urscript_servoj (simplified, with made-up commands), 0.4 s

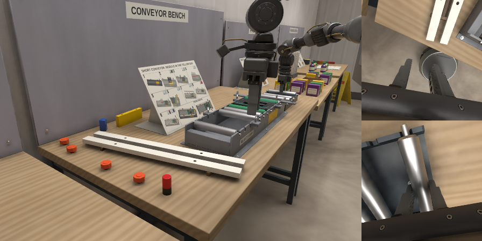R joints 89 70 -121 45 -65 22 -98, 391 -766 862, 0 0 -100, -20 -98 0, 29. L joints 127 51 -122 130 -74 16 -15, 411 339 1047, 0 0 -100, 1 -100 0, 39. Torso joints 755. Base. Camera 329 946 1214, 39 -86 -33, -91 -42 1
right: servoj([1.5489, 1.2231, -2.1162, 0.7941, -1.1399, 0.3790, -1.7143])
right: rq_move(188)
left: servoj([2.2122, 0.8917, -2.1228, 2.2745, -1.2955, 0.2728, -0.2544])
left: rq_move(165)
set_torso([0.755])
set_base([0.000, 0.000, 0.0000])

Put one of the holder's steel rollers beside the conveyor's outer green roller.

right: servoj([1.7331, 1.2918, -2.0771, 0.9671, -1.3040, 0.2333, -1.6774])
right: rq_move(255)
set_base([0.000, 0.000, -0.0001])
